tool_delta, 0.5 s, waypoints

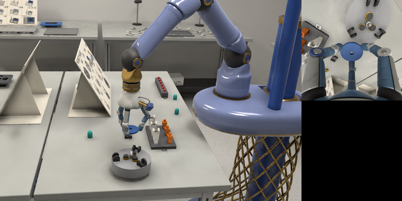R -46 581 1114, 0 100 1, -97 1 -26, 51, tips 0 -34 146, 29 17 146, -29 17 146. Base. Camera 1526, 2 39 92, 100 -4 0

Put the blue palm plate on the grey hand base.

R575513521499501505485t500521492i474485487m527486488 B500500500
